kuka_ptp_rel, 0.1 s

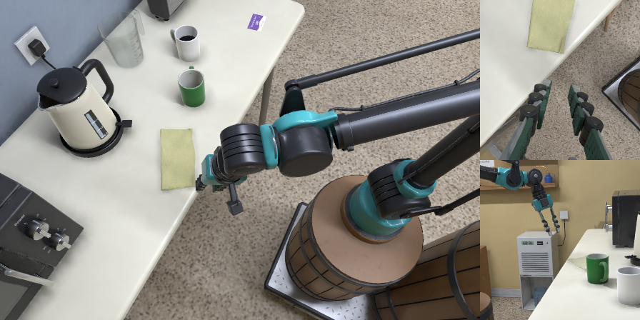R joints -35 -5 106 -11 74 95, 653 215 1035, 32 1 -95, -81 -52 -28, 27. Camera 464 468 1766, 19 -43 -89, -90 -44 2

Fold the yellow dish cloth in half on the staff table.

END
